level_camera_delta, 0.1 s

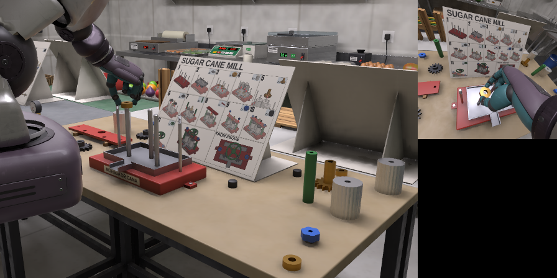R -204 210 1069, -11 93 35, 96 0 29, 14, tips 15 27 124, 15 66 125, 6 45 63, -10 43 56, -22 41 51. Base. Camera 391, 0 28 96, 100 -1 0

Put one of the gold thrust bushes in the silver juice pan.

R500515500500500500486t501512496i502487496m500500500r500500500l500500500 B500500500
